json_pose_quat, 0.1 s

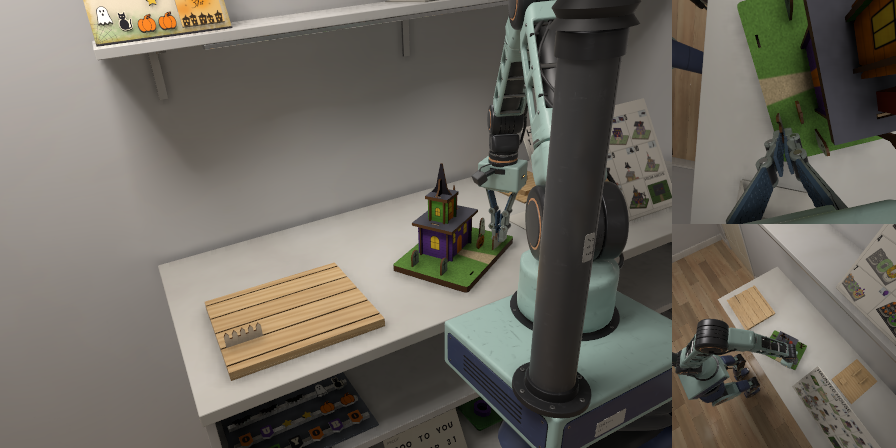R 441 -239 50, 0 1 -100, 89 46 0, 3. Base. Camera -417 529 650, 83 -34 -44, -42 -90 -10
{"arm": {"position": [0.441, -0.239, 0.050], "rotation": [0.003, -0.522, -0.853, -0.001], "gripper": 0.003}, "base": [0.000, 0.000, 0.000]}

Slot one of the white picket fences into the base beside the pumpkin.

{"arm": {"position": [0.441, -0.239, 0.045], "gripper": 0.000}}
